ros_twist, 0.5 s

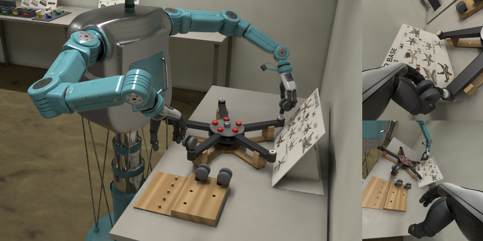R 467 -348 365, 0 0 -100, 26 97 0, 57, tips 15 11 124, 23 83 125, 7 83 125. L 500 521 174, 2 10 -99, -79 62 4, 42, tips 16 -17 124, 24 -74 126, 7 -74 126. Base. Camera 1053 -1147 941, -50 74 -46, 82 57 2

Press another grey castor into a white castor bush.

right_twist: {linear: {x: 0.000, y: 0.000, z: 0.000}, angular: {x: 0.00, y: 0.00, z: 0.00}}
right_gripper: {position: 0.057}
right_thumb: {thumb_x: 0.000, thumb_y: 0.000, thumb_z: 0.000}
right_index: {index_x: 0.000, index_y: 0.000, index_z: 0.000}
right_middle: {middle_x: 0.000, middle_y: 0.000, middle_z: 0.000}
left_twist: {linear: {x: 0.001, y: 0.001, z: -0.021}, angular: {x: 0.00, y: 0.00, z: 0.00}}
left_gripper: {position: 0.027}
left_thumb: {thumb_x: 0.000, thumb_y: 0.000, thumb_z: 0.000}
left_index: {index_x: 0.000, index_y: 0.000, index_z: 0.000}
left_middle: {middle_x: 0.000, middle_y: 0.000, middle_z: 0.000}
cmd_vel: {linear: {x: 0.000, y: 0.000}, angular: {z: 0.000}}
